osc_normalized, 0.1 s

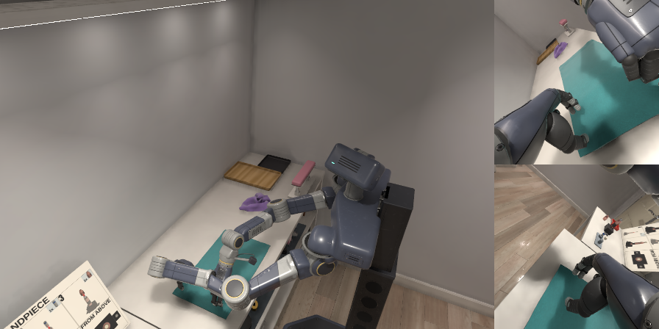R 405 309 56, 0 -6 -100, 2 100 -6, 46, tips 15 17 124, 24 78 125, 6 78 125, -10 40 66, -21 39 59. L 576 313 54, 0 -6 -100, 1 100 -6, 47, tips 15 -15 124, 24 -77 125, 7 -78 125, -10 -40 66, -21 -39 59. Base. Camera -35 1060 1179, 37 -78 -51, -90 -44 2

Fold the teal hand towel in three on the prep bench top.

[-0.007, -0.048, 0.029, 0.020, 0.001, 0.011, 0.04, 0.000, 0.000, 0.000, 0.000, 0.000, 0.000, 0.000, 0.000, 0.000, 0.000, 0.000, 0.000, 0.000, 0.000, 0.000, 0.007, -0.050, 0.021, 0.017, 0.008, 0.000, 0.03, 0.000, 0.000, 0.000, 0.000, 0.000, 0.000, 0.000, 0.000, 0.000, 0.000, 0.000, 0.000, 0.000, 0.000, 0.000, 0.000, 0.000, 0.000]
